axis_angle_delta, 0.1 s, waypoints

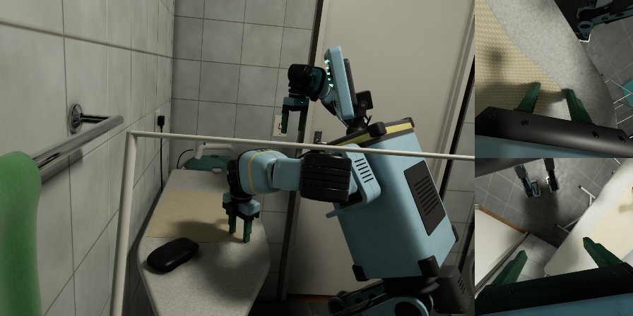R 361 56 1171, 0 0 -100, 0 100 0, 110. L 261 445 896, 3 -11 -99, -100 9 -4, 51. Camera -317 1166 1374, 63 -74 -25, -74 -66 9

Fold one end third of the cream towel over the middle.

right position: 0.0 0.0 0.0
left position: 0.0 0.0 -0.6; rotation: 0.79 -0.57 -0.24 0.1
